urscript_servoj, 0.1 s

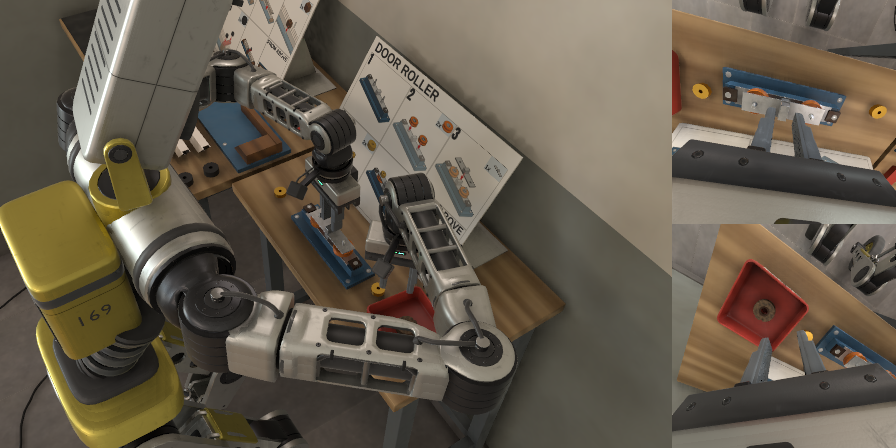R joints 87 48 -91 118 -93 89 -153, 382 -165 92, 0 0 -100, -68 73 0, 35. L joints 75 20 -79 107 78 -99 82, 377 27 80, 0 0 -100, 4 100 0, 24. Torso joints 347. Base. Camera -83 -646 970, 38 55 -74, 83 -56 1
servoj([1.5188, 0.8301, -1.5816, 2.0524, -1.6248, 1.5456, -2.6657]) # right
rq_move(173) # right
servoj([1.3040, 0.3575, -1.3858, 1.8598, 1.3540, -1.7252, 1.4269]) # left
rq_move(200) # left
set_torso([0.347])
set_base([0.000, 0.000, 0.0000])

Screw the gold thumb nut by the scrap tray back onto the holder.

servoj([1.3077, 0.3827, -1.3763, 1.8809, 1.3651, -1.7328, 1.4224]) # left
